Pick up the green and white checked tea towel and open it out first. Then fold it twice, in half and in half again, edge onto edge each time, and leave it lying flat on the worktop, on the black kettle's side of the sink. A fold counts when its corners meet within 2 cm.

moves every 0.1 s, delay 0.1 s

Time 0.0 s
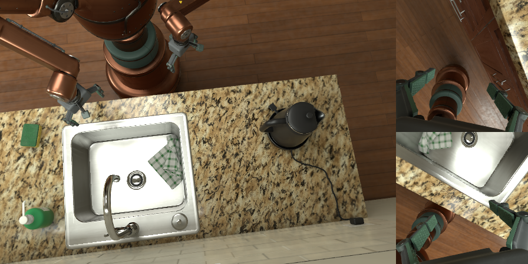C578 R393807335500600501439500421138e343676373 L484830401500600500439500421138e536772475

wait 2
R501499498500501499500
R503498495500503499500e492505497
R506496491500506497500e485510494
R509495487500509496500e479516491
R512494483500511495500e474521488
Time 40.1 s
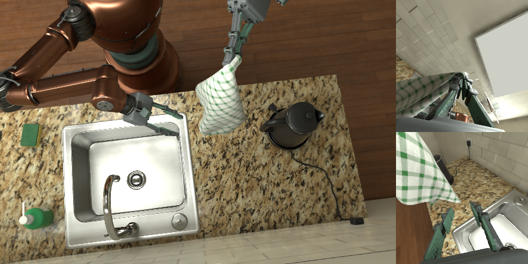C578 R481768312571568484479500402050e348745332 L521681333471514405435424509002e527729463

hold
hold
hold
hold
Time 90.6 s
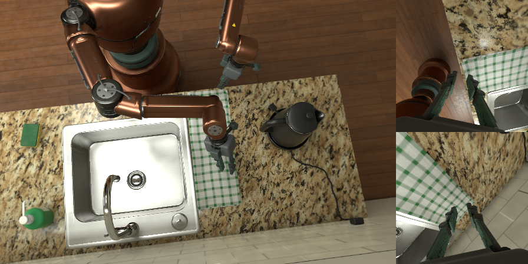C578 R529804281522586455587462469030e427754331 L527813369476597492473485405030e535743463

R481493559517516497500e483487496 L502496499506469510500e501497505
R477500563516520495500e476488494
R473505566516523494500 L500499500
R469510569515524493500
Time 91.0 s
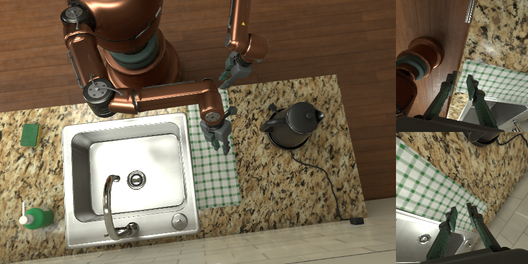C578 R523801300519593467579466449030e422750329 L528812368467594488512492401030e535743464

R468511570515524493500
R468513571515524493500
R468513571516524493500e471497493
R468513570516524493500
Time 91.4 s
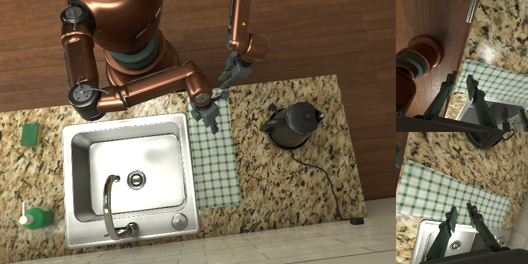C578 R513804322519595477559470425030e412749326 L528812368467594488513492401030e535743464

R468513571516524493500
R468513571516524493500
R468513571516524493500
R470512567515523494500e480497498
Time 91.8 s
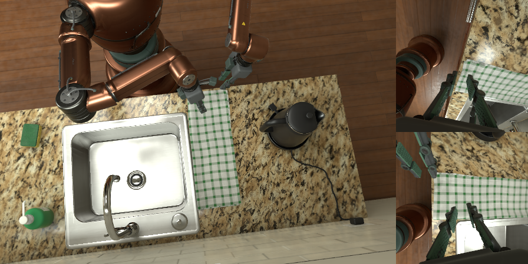C578 R503808344523596487535480408030e403748324 L528812368467594488513492401030e535743464

R478509549511517496500
R488505528
R496502511
hold
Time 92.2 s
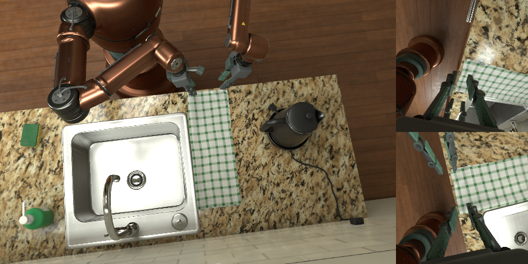C578 R495811361527596494514490401030e398747323 L528812368467594488513492401030e535743464

hold
hold
R502511500 L497510496
R504523500 L494521492499500500500
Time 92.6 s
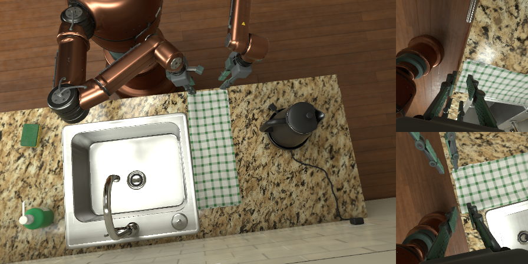C578 R495811362527596495513492401030e398747323 L528812368467594488513492401030e535743464

R506534499 L491531488
R507535499 L491532487
R505525500 L493522491
hold
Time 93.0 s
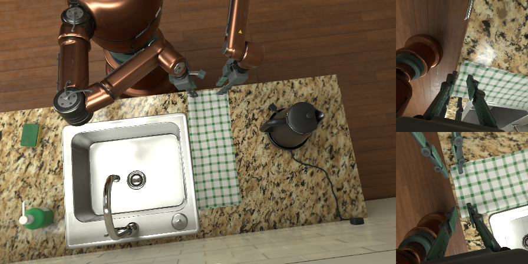C578 R497821362526596495513492401030e400751322 L525821365467594487513491401030e535747462

L499503499
hold
hold
R500500500
hold
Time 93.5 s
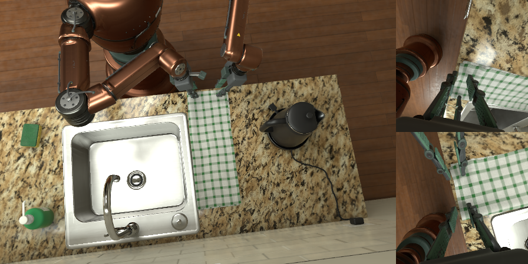C578 R497823362527596495513492401030e401753322 L525823364467594487513491401030e535749460

hold
R500502500 L500501500
R500504500 L500503500
R500505500 L500505500
R500505500 L500506501
R500505500 L499506501
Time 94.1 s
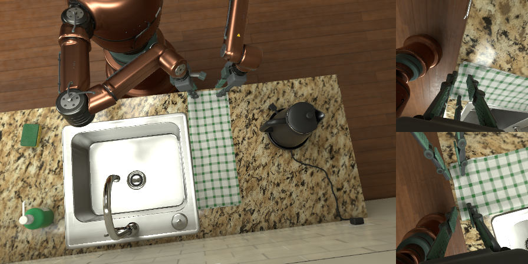C578 R497824362526596495513492401030e401754322 L525824364467594487513491401030e535749460

R500506500 L499506501
R500506500 L500506500
R500506500 L500506500e500500500
R500506500 L500506500e500500500
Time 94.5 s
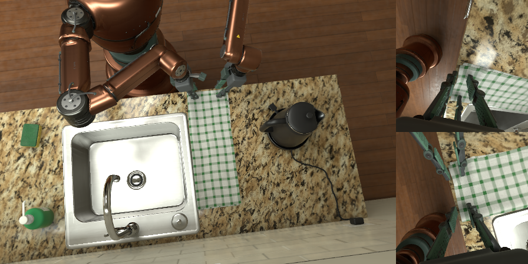C578 R497826361527596495513492401030e401755322 L525826364467594487513491401030e536750460

R500500500 L500500500
hold
hold
hold
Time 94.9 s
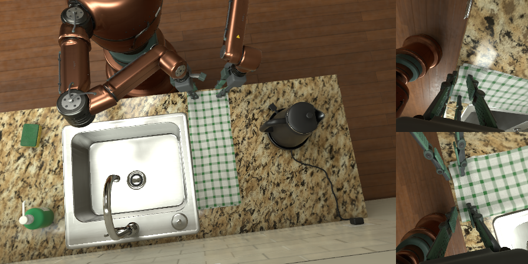C578 R497826361527596495513492401030e401755322 L525826364467594487513491401030e535750460

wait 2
R500501501 L500501500
R500502501500500500470 L500502500500500500470
L500503500
R500503500
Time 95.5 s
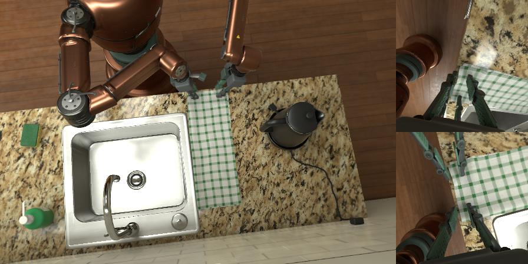C578 R497826362527596495513492401028e401755322 L525826364467594488513492401027e535750460

R500504499 L500503498
L500504497
hold
hold
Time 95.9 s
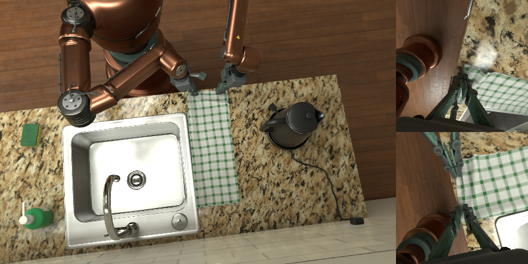C578 R497827363526596497514493401010e402755321 L525827364467594487513491401002e535750460

hold
R500500499 L500500500
R500490500 L500490500
R500481500 L500480500
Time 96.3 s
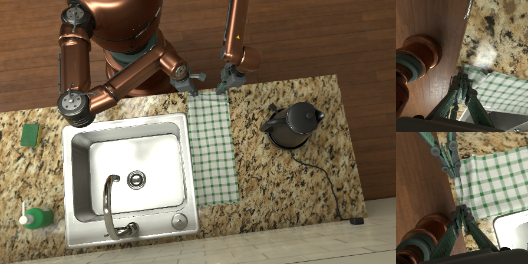C578 R497827362527596496513492401002e401755321 L525827364467594487513491401001e536750460

R500479500 L500479500
hold
hold
R500499500
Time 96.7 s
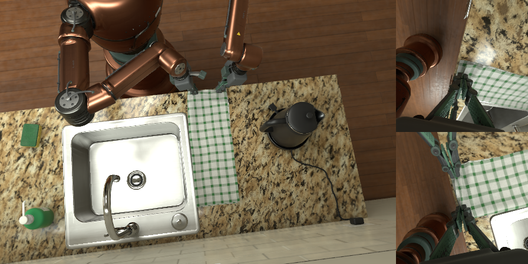C578 R497821362527596495513492401002e401753322 L525821364467594487513491401001e535748460

hold
hold
hold
hold
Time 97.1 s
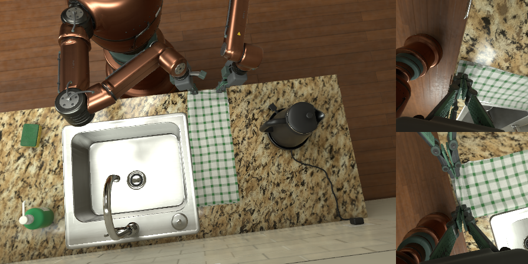C578 R497821362527596495513492401002e401753322 L525821364467594487513491401001e535748460

hold
hold
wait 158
R500501508 L500501509
R501502516 L500502517
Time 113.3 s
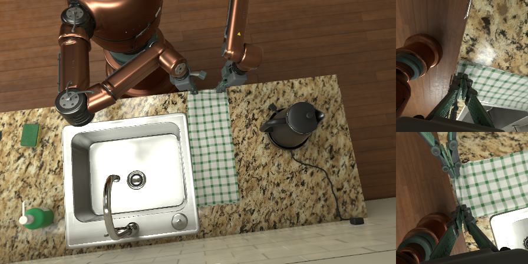C578 R497821362527596495513492401002e401753322 L525821364467594487513491401001e535748460

R501503523 L501503524
R501504526 L501503526
R501504526 L501504526
R500504524501500500540 L500504524500500500540
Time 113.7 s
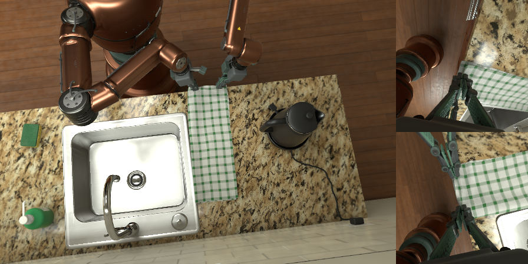C578 R498822366527596495513492401002e404753323 L525822369467594487513491401001e538747466

R501503518500500500540 L500503517500500500540
R500501510500500500540 L501501510500500500540
R500501504500500500540 L500500503500500500540
R499500501501500500540 L500500500500501500540
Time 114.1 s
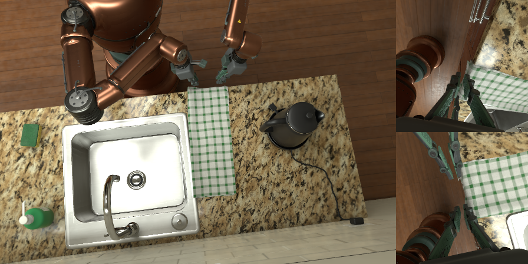C578 R498823374527596495513491401015e408753323 L525823376468594487513491401015e540746473

R500500501500500500540 L499500500500501500540
R500499500500500500540 L500500501500500500540
R500500500500500500539 L499500501500500500539
hold
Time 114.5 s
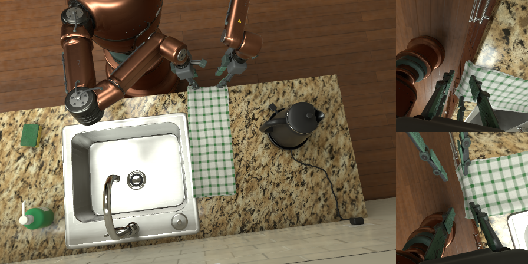C578 R498824374526596495513492401050e408754323 L525823376467594487513491401050e541746473

hold
L500499500
hold
hold
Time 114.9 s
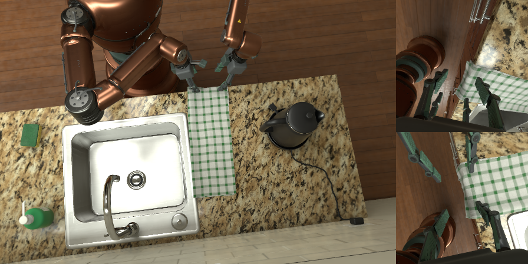C578 R498824374526596496513492401080e408754323 L525823376467594487513491401080e541746473

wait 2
R500500501 L500501500
R500501501499500500500 L500501500499500500500
R499502500493501501500 L501503500493500500500
R498504499487501502500 L501504500487500499500
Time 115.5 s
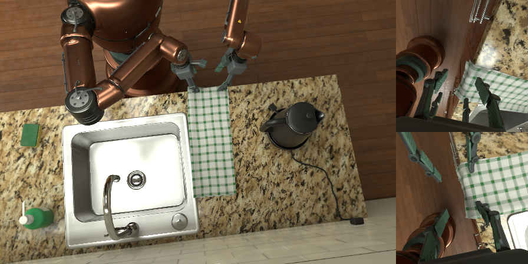C578 R498824374526596495513492401080e408754323 L525824376467594487513490401080e541746473

R498504500482502503500e531491512 L503505501481500499500
R498504500479502503500e535490515 L503505502479500498500e514501542
R497505499478503503500e538488517 L503505501478500498500
R497505498478503502500 L502504500478500498500
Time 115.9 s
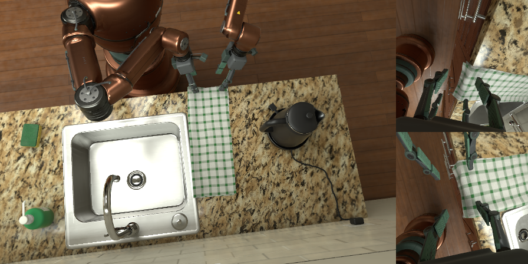C578 R497825374524595479512476404080e416752326 L526825376469591471513474404080e544747483

R497504498478503502500 L502505500478500499500
R498504499479502503500 L502505501478501499500
R498504499479502503500 L502505500478501499500
R497504499479502503500e541490530 L502505500479500498500
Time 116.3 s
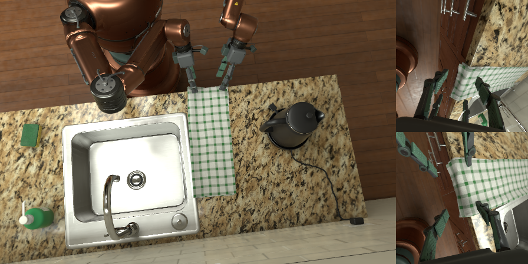C578 R496827373520586454510451413080e429749333 L527827376471580448511449415080e548749496

R497504499479503503500e541481536 L502505500479500498500
R497504499480503503500e540478541 L502505501480500498500
R498503499485502502500e529483532 L501503501485501499500
L500501501491500500500
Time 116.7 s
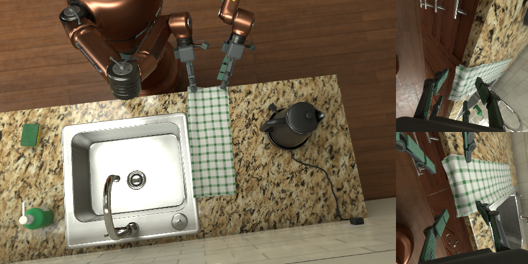C578 R495829373516574434509433427080e442744344 L528829376473567431509430429080e550753505

hold
hold
hold
hold
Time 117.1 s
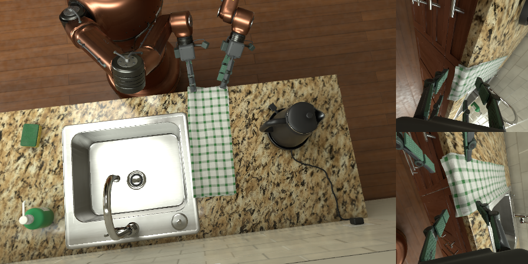C578 R495829372516571431509429430080e446742348 L528829376473563427509427433080e550755508

hold
hold
L500500500
L500501500
hold
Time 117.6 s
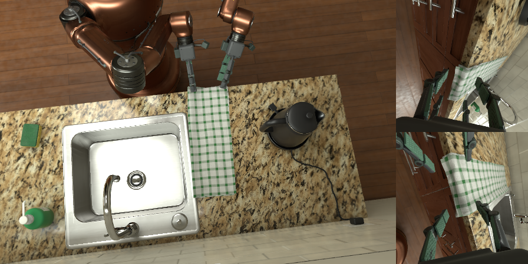C578 R495829372516571431509429430080e446742348 L528829376473563427509427433080e550755508

hold
hold
R500504496500500500520e499498500 L500502497500500500520
R501508492e499497501 L500505493
R502511488e499496502 L501507490
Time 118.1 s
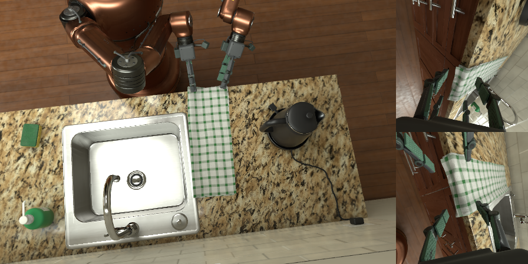C578 R495829372516571431509430430080e445742348 L528829376473563427509427433081e550755508

R502511487e498496501 L501508488
R502508484 L501505485
R502504481500500500500 L502502482
R503501477 L502500479
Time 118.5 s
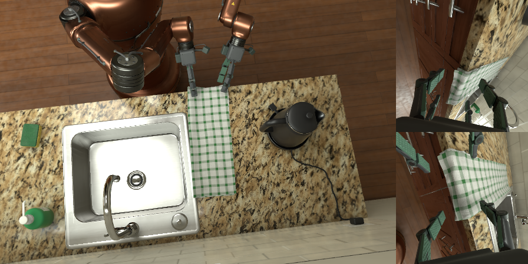C578 R496833368515571431509429430100e445741348 L528832372473563428509427433100e551757504

R502499477 L502500479
R502491484 L501500485
R501482492 L501498491500500500500
R500474500 L500493497
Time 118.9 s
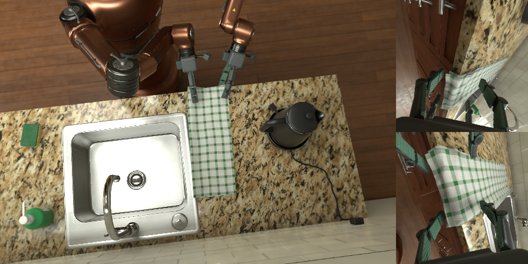C578 R497833361515571431509430430100e441741344 L529832366473563428509427432100e551759498

R499472505 L500487500
R499475506 L500481501
R498480505 L500477501e498488505
R499487504 L499475502
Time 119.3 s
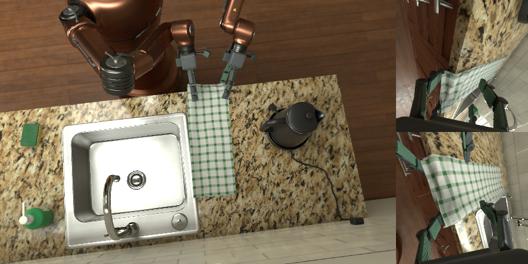C578 R497824362515571431509429430100e438736345 L529829365473563428509427432100e550758498

R499493502 L499477503
L499485503
L500492502
hold
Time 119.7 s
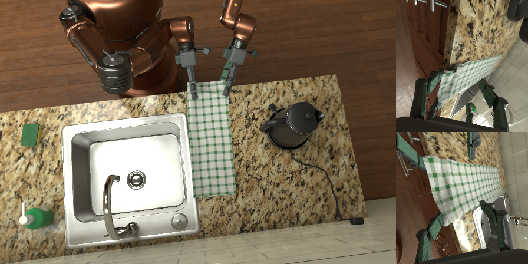C578 R497821362515571431509429430100e437734345 L529822366473563428509427433100e550755500

hold
hold
R500500502499500500486 L500500501500500500486
R500500503499500500472e505497506 L500500503501500500472
R500501506 L500501506
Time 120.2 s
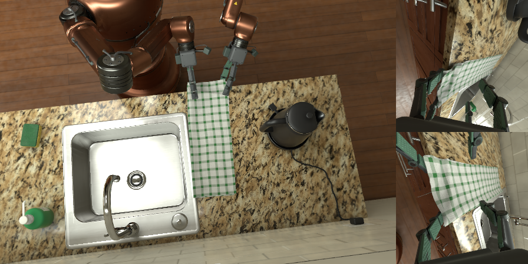C578 R497821362515571431509429430100e437734345 L529821366473563428509427433100e550754500

R499501508500500500463 L500501509500500500462
R498503509 L500503510
R498504509500500500466 L500504510500500500464
R498505509 L500505509
